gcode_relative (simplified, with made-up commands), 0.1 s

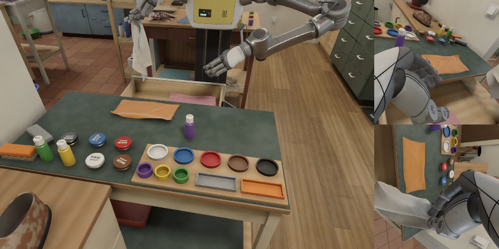R 539 -279 1120, 1 -69 -73, 84 40 -36, 0, tips 18 45 133, 24 61 135, 6 61 135, -11 57 131. L 539 15 923, -21 -80 -56, -97 24 1, 45, tips 14 -20 134, 25 -81 135, 6 -82 136, -11 -82 132. Base. Camera 1506 62 1376, -77 -11 -63, -15 99 0

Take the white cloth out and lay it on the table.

T1 G91 G1 X-0.1 Y8.4 Z2.7 A-0.9 B-0.4 C0.7 S0.0
T2 G91 G1 X2.9 Y0.0 Z4.2 A-3.1 B1.2 C-0.7 S45.8
